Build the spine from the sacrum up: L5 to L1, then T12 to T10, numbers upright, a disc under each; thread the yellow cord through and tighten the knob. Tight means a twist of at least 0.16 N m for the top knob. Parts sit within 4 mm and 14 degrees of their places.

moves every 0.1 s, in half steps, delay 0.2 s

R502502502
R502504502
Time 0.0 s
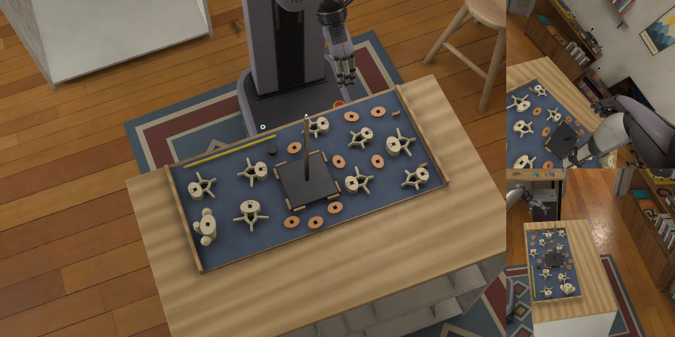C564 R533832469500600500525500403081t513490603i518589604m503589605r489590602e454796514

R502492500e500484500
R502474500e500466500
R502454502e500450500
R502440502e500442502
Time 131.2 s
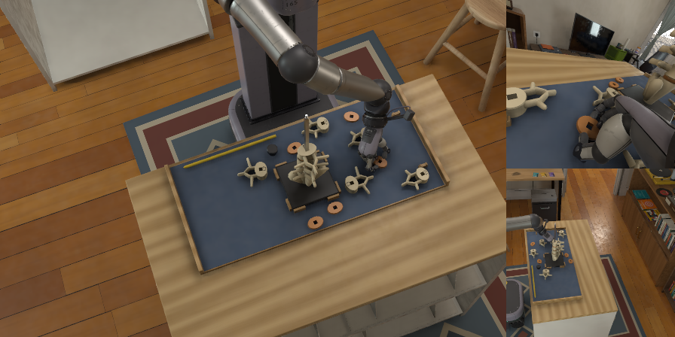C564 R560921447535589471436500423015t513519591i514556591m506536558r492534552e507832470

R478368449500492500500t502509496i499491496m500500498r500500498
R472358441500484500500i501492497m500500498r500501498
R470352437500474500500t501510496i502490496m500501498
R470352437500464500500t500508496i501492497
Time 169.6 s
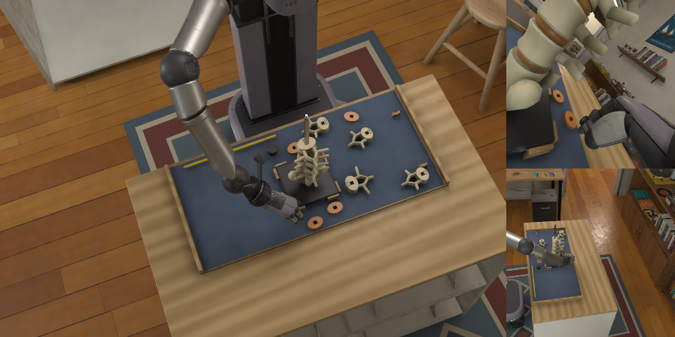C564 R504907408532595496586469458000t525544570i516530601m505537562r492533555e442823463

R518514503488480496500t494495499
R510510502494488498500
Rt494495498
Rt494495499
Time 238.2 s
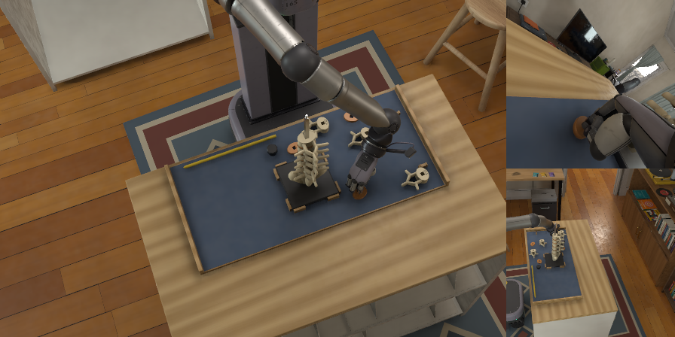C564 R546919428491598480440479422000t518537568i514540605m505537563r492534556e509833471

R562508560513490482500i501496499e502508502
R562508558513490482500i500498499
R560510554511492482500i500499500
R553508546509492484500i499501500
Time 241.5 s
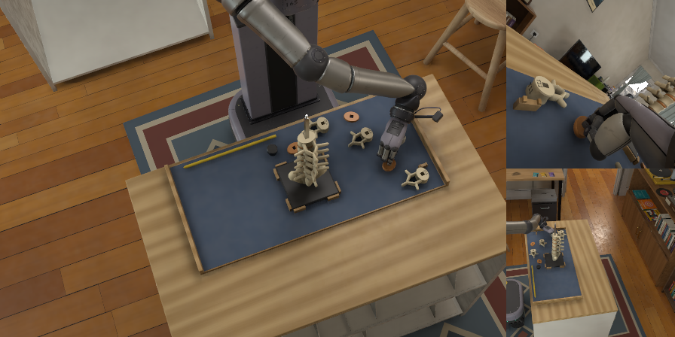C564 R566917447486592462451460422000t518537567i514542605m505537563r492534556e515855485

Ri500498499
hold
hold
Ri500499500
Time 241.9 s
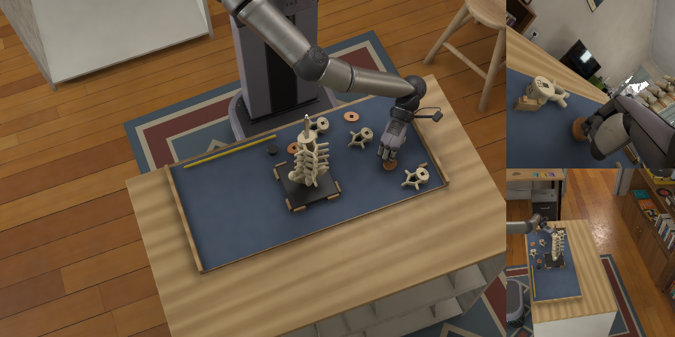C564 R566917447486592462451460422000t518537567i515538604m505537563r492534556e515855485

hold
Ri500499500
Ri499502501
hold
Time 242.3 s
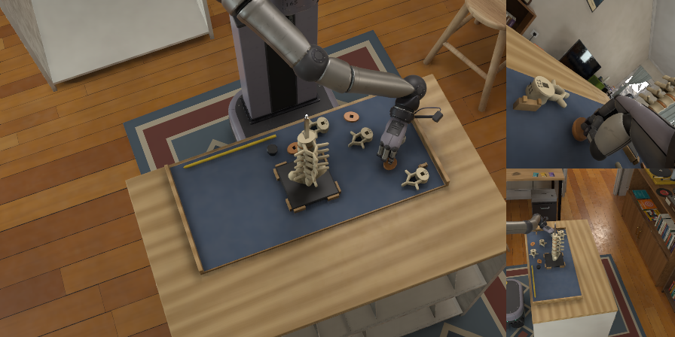C564 R566917447486592462451460422000t518537567i515537604m505537563r492534556e515855485

Ri499502501
Ri499502501
hold
Ri499502500
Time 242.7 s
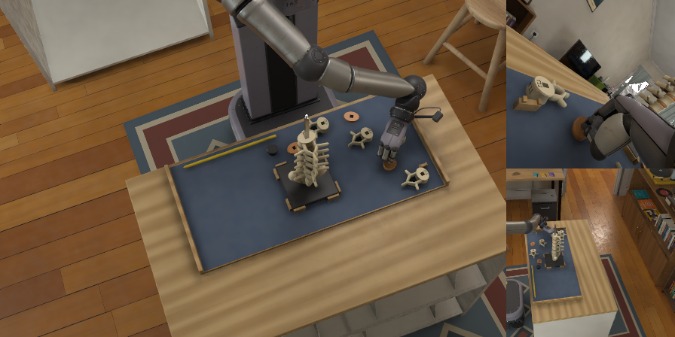C564 R566917447486592462451460422000t518537567i515539604m505537563r492534556e515855485

hold
hold
Ri499503501
Ri499502501
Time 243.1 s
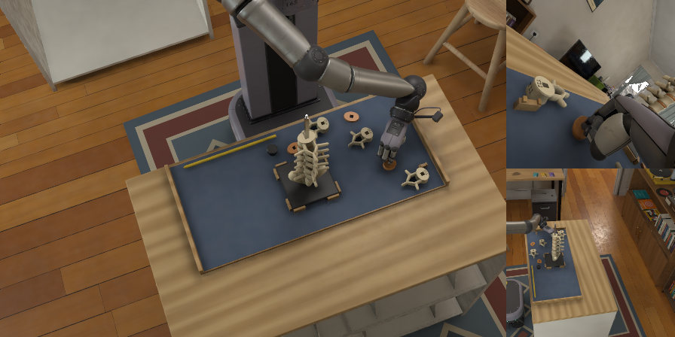C564 R566917447486592462451460422000t518537567i515539604m505537563r492534556e515855485

Ri499503501
hold
hold
R498494500502490496500i500499500
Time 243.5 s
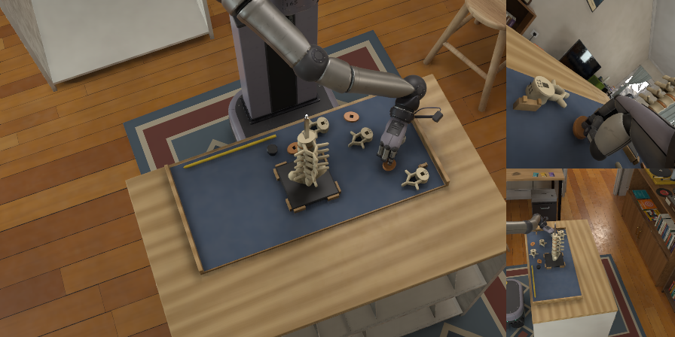C564 R566917447486592462451460422000t518537567i514541605m505537563r492534556e515855485

R496482500502478490500
R494470498507464482500
R490464498509452476500i500499500
R488462496513442472500
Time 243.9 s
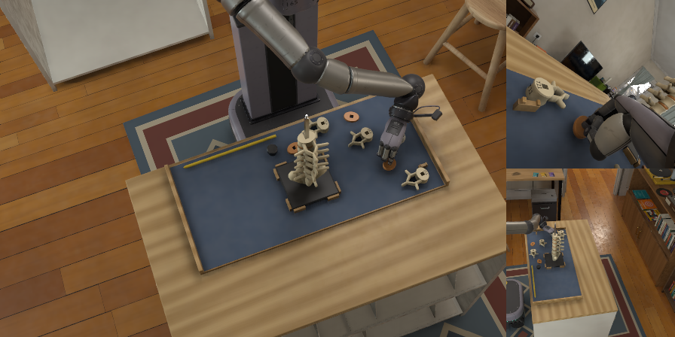C564 R566916447490592462454462420000t518537567i514541605m505537563r492534556e513854482

R486462494517438471500
R482466491521434471500i500499500
R478470489523434473500
R472482487527432475500e361454455
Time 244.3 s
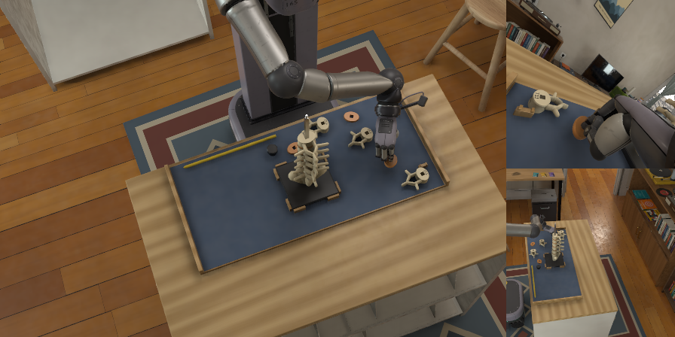C564 R565909446513594468475472407000t518537567i514540605m505537563r492534556e498846468

R468492487527432477500e365468472
R474510487527436481500
R484522491525442483500
R496532496522452487500i500501500
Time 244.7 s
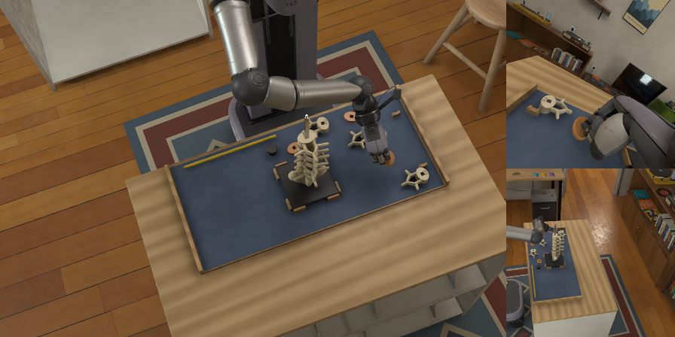C564 R562905444534593490507487401000t518537567i515540604m505537563r492534556e477838460

R504532500518462491500
R506528502512474494500i499500500
R506522502508484496500i499502501
hold
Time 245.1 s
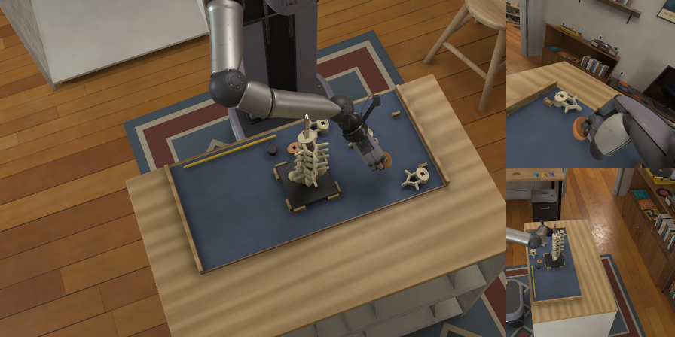C564 R561908444541590512534497406000t518537567i515540604m505537563r492534556e467836459

R504510502502496500500i500499500
hold
Ri500498499
hold
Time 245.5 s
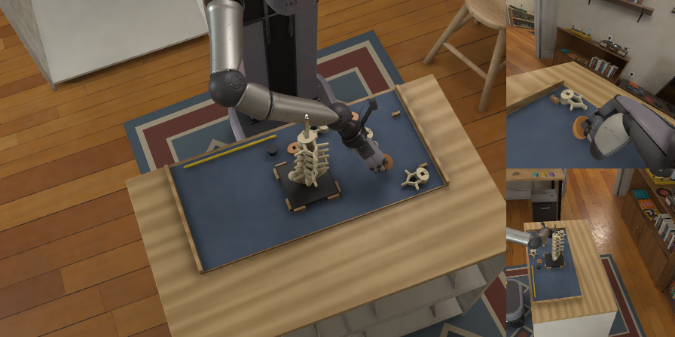C564 R561909444541589518541500409000t518537567i514542605m505537563r492534556e467836459

Ri500499499
Ri500499500
hold
hold
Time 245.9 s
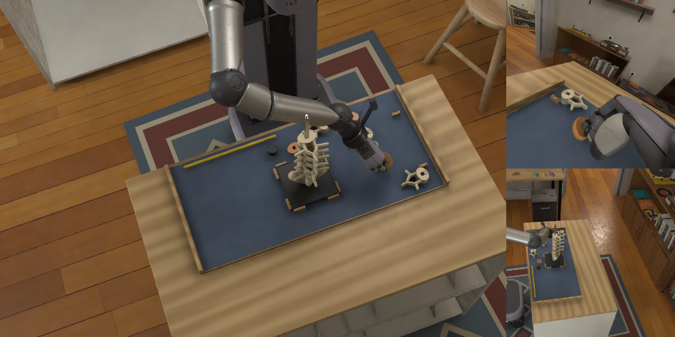C564 R561910444541589519541500409000t518537567i515539604m505537563r492534556e467836459

Ri500500499
Ri500501500
hold
hold
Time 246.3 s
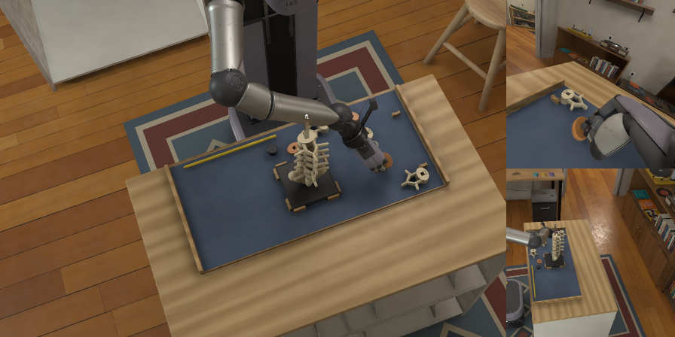C564 R561909444541589519541500409000t518537567i515539604m505537563r492534556e467836459

hold
hold
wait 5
Ri499503501
hold
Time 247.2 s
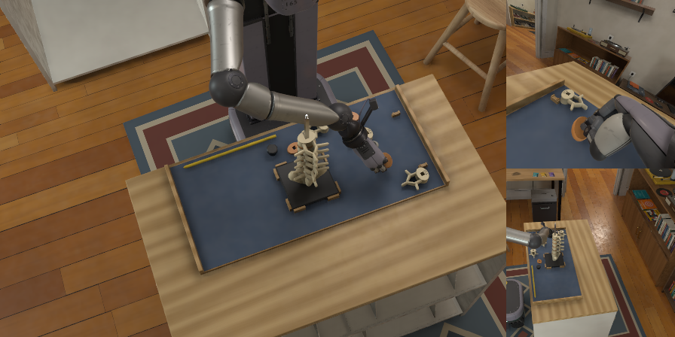C564 R561909444541589519541500409000t518537567i515538604m505537563r492534556e467836459

hold
Ri499502501
hold
hold
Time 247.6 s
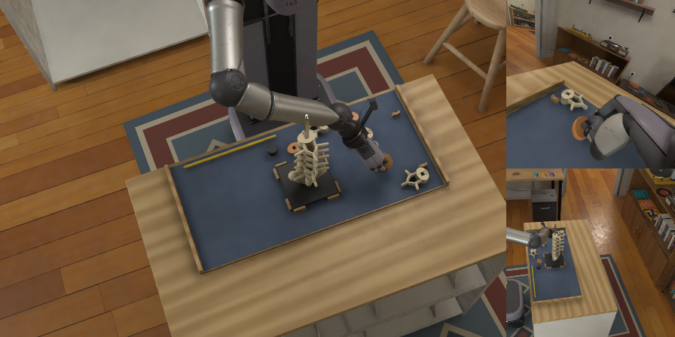C564 R561909444541589519541500409000t518537567i514540605m505537563r492534556e467836459

hold
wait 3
Ri500499500
hold
hold
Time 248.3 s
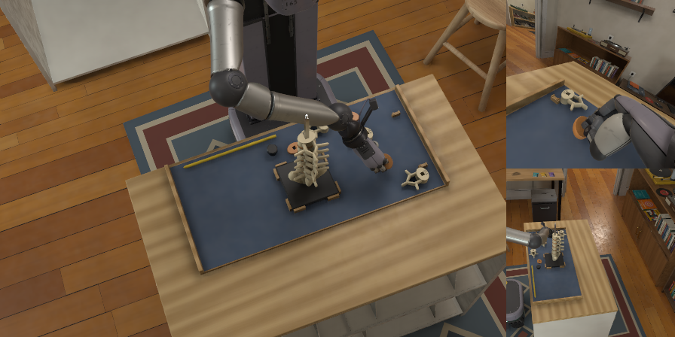C564 R561910444541589519541500409000t518537567i514542605m505537563r492534556e467836459

Ri500499499
hold
hold
hold
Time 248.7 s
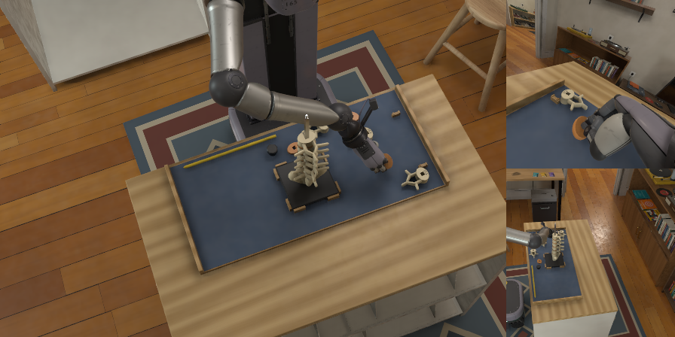C564 R561909444541589519541500409000t518537567i514540605m505537563r492534556e467836459

Ri500501500
hold
hold
Ri499501500
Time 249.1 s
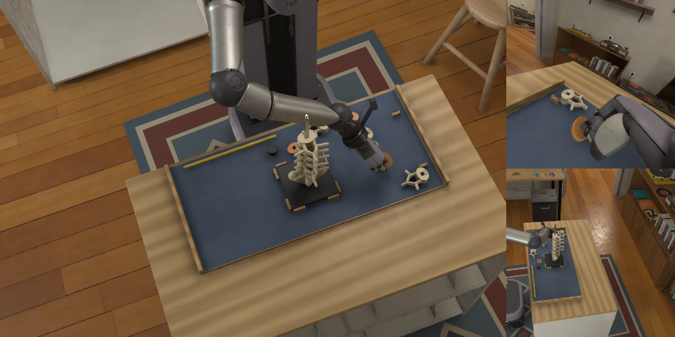C564 R561909444541589519541500409000t518537567i515538604m505537563r492534556e467836459

hold
R498502502
R486486506i499504501
R470468509
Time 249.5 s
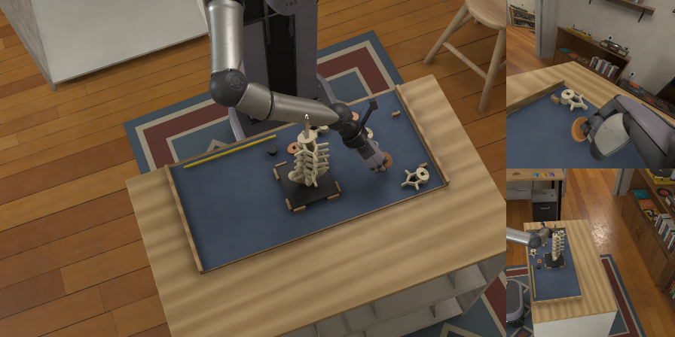C564 R561909444541589519541500409000t518537567i515538604m505537563r492534556e467836459

R445448516
R429440518i499502501e420454505
R434454494
R451478468i499504501
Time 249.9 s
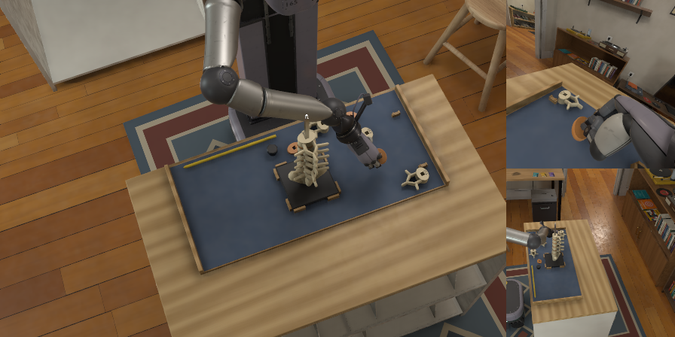C564 R556903445541589518541500409000t518537567i515539604m505537563r492534556e463832459

R472502451
R486514452i499502500
R495512468
hold
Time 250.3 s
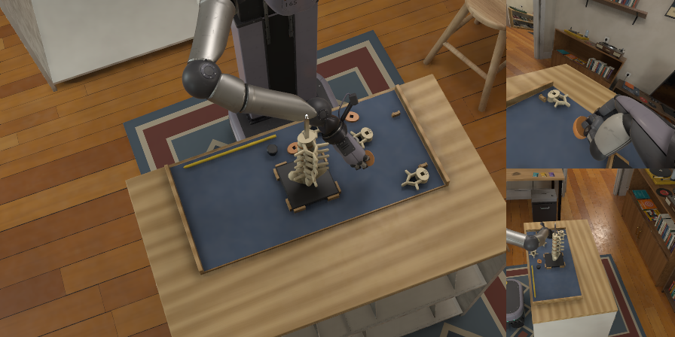C564 R548899441541589519541500409000t518537567i514542605m505537563r492534556e454827459

R500502494i500499500
hold
hold
Ri500498500
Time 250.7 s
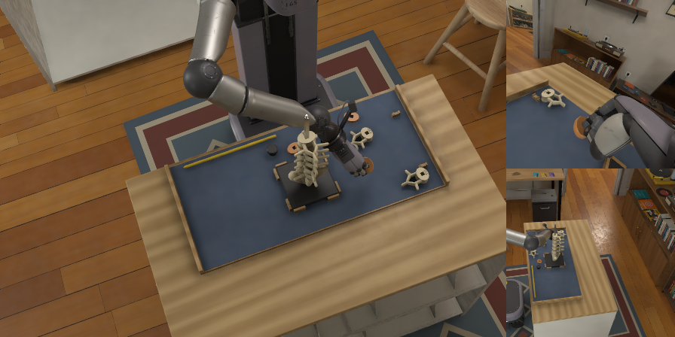C564 R547900437541589519541500409000t518537567i514543605m505537563r492534556e454826459

hold
Ri500499500
R502498502i500499499
hold
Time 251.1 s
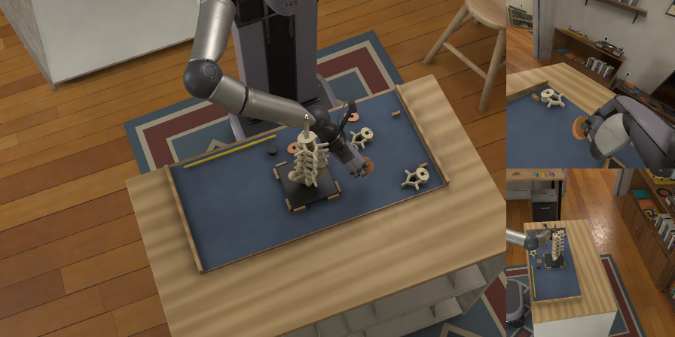C564 R547900437541589519541500409000t518537567i514540605m505537563r492534556e454826459

R502498504
Ri499500500
Ri500499500
Ri500500501
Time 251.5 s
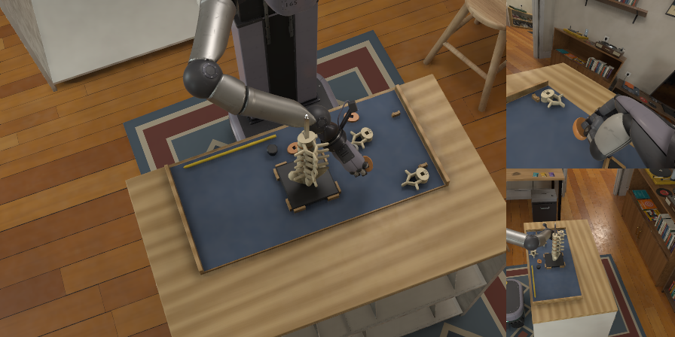C564 R547900437541589519541500409000t518537567i515540604m505537563r492534556e454826459

Ri500499500
Ri500498499
Ri500500499
hold
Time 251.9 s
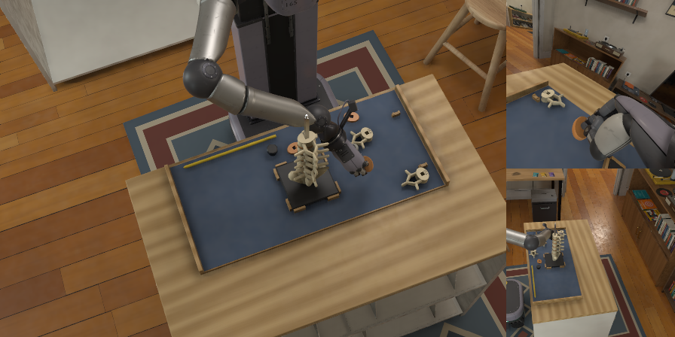C564 R547900437541589519541500409000t518537567i515539604m505537563r492534556e454826459

Ri500501500
R502500504
R507498516
R513496532i499503501
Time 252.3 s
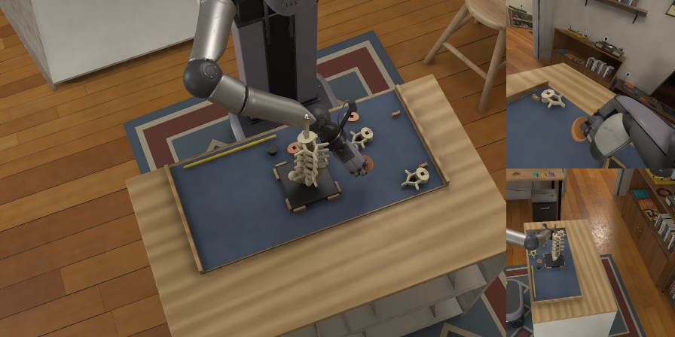C564 R547900437541589519541500409000t518537567i515538604m505537563r492534556e454826459

R508496558496494502500i499504501
R498500576490486506500i499503501e486506504
R492512576482472513500i499503501
R494526562471460517500i499503501
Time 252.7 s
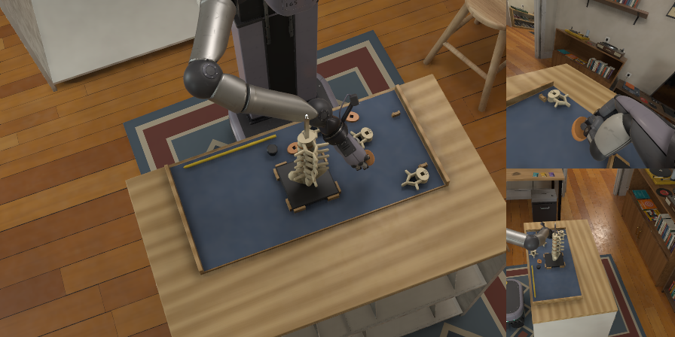C564 R549899443540590518542499409000t518537567i515539604m505537563r492534556e454826459

R509546536465452519500
R524556513461450519500
R532558495465454515500
R534562489470462511500
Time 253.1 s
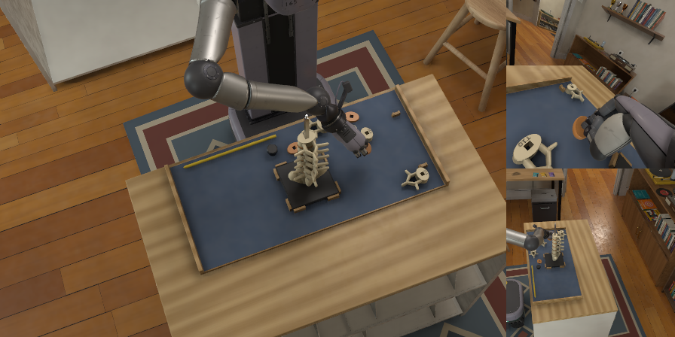C564 R548903451529595511561491421000t518537567i514542605m505537563r492534556e455827459

R526564489480474507500i500499500
R520562491
R512552494
R508536496i500499500
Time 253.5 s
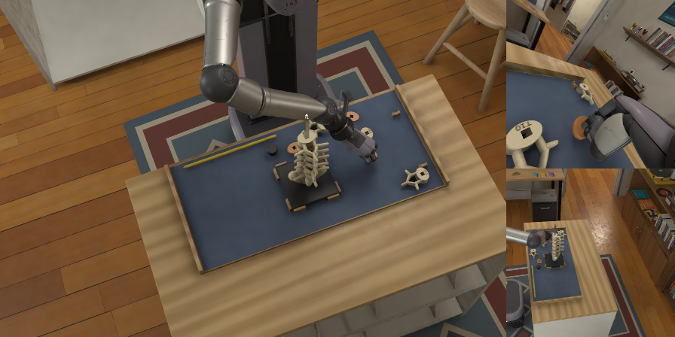C564 R552912449522598502576484437000t518537567i514541605m505537563r492534556e463830458

Re500518502
hold
hold
hold
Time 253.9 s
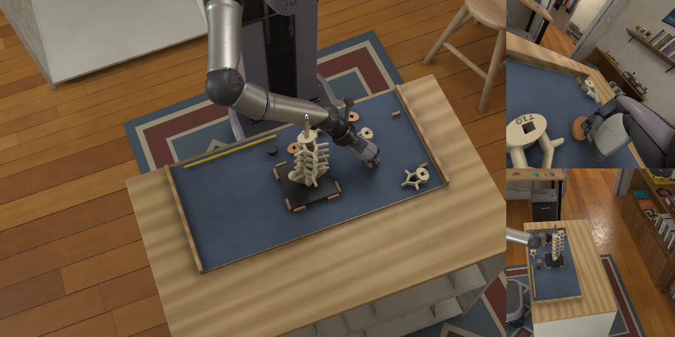C564 R554916449521598501577484438000t518537567i514540605m505537563r492534556e465834459

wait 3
R500510502
R500512502
hold
hold
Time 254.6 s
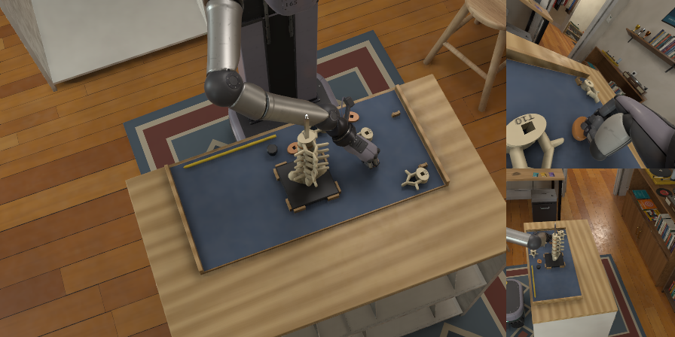C564 R554917448522598501577484438000t518537567i515540604m505537563r492534556e465835459

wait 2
Rm499497503
Rm499500507
hold
Rm500501507
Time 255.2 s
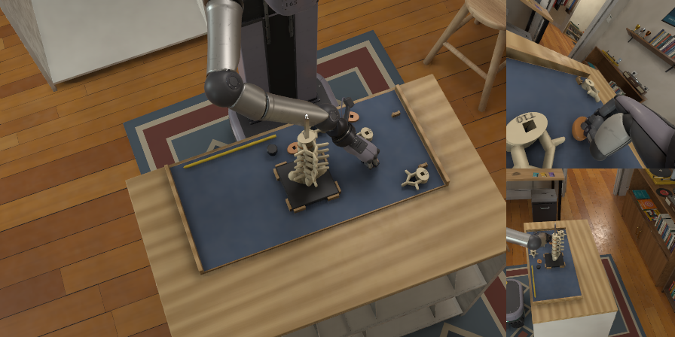C564 R553917449522598501577484438000t518537567i515540604m505536563r492534556e465836459

Rm500500506
Rm500499505
Rm500499505
Rm500499505
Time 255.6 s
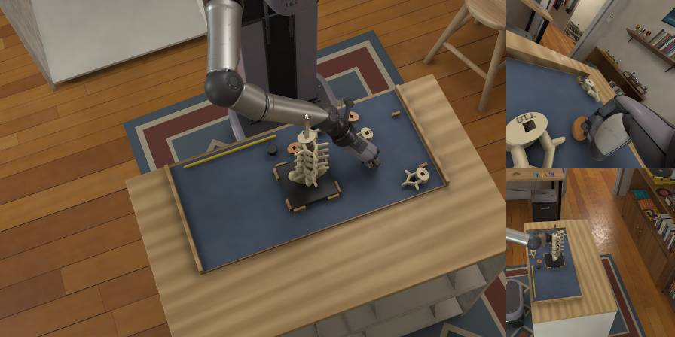C564 R553917449521598501577484438000t518537567i515540604m505536572r492534556e465836459

Rm500500505
Rm500500505
Rm500500505
Rm500500505
Rm500501505
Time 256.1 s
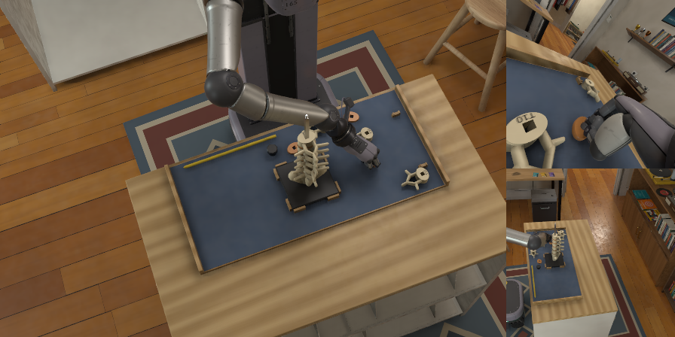C564 R553917449522598501577484438000t518537567i515540604m504535582r492534556e465836459

Rm500501505
Rm500501505
Rm500501505
Rm500500504
Rm499505506
Rm499506506
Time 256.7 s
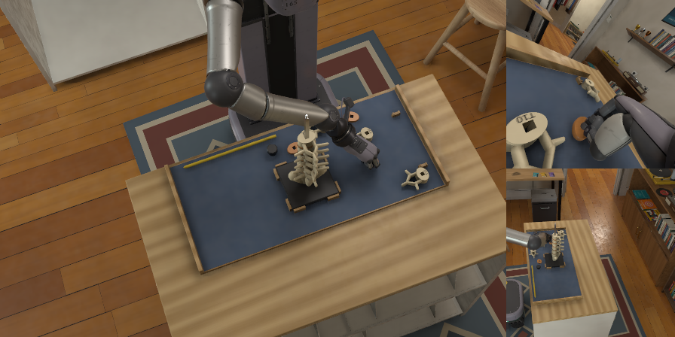C564 R553917449522598501577484438000t518537567i515540604m505536590r492534556e465836459

Rm499506506
Rm500504505
Rm500503504
Rm500503504
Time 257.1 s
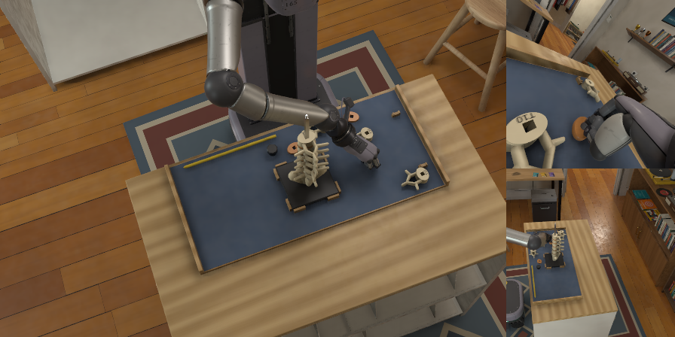C564 R553917449521598501577484438000t518537567i515540604m503542597r492534556e465836459

Rm500503504
Rm500503504
Rm500502503
Rm500504503
